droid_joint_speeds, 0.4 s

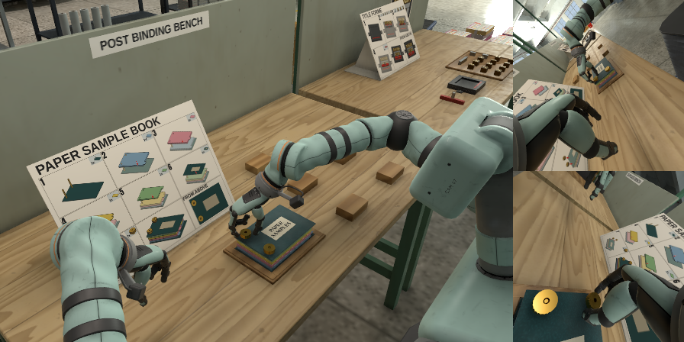R joints 108 47 -77 95 98 -64 44, 593 17 63, 0 -1 -100, 64 77 -1, 19, tips 12 17 104, 13 61 105, 5 36 61. L joints 78 81 -38 91 147 -96 -16, 564 285 129, 0 0 -100, -26 97 0, 29, tips 12 -11 105, 13 -67 105, 5 -37 62. Torso joints 105. Base. Camera 98 558 711, 54 -63 -55, -75 -66 1

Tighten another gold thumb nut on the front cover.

[-0.26, -0.44, 0.56, -1.05, 1.63, -1.03, -2.73, 0.76, 0.000, 0.000, 0.000, 0.000, 0.000, 0.000, 0.000, 0.000, 0.000, 0.00, 0.00, 0.00, 0.00, 0.00, 0.00, 0.00, 0.64, 0.000, 0.000, 0.000, 0.000, 0.000, 0.000, 0.000, 0.000, 0.000, 0.000, 0.000, 0.000, 0.000]
